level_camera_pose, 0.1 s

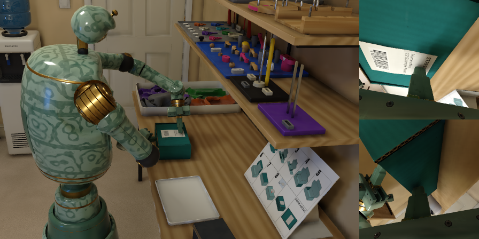R -90 884 1604, 53 33 78, -47 88 -5, 0. L 41 856 1651, 13 86 -49, 99 -7 14, 0. Base. Camera 1689, 2 43 90, 100 -4 0
R477721651553533578453588495000 L510714663513586451599493514000 B500500500

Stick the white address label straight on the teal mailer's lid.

R478721651554533578454588495000 L507715662512586451599494514000
